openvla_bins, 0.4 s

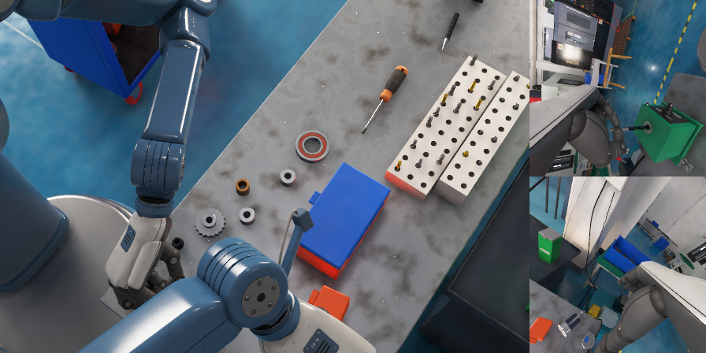R 94 264 914, 3 39 92, 81 53 -25, 136, tips 21 -15 175, 30 148 177, 6 149 178, -18 150 173, -40 147 146. L -184 227 1178, 40 73 55, 77 -60 23, 0, tips 24 -54 155, 26 -79 156, 9 -64 89, -14 -61 80, -31 -60 72. Camera 1370, -3 -39 -92

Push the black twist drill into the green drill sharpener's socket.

128 128 128 128 128 128 255 128 128 128 128 128 128 128 128 128 128 128 128 128 128 128 129 131 135 128 128 128 1 128 128 128 128 128 128 128 128 128 128 128 128 128 128 128
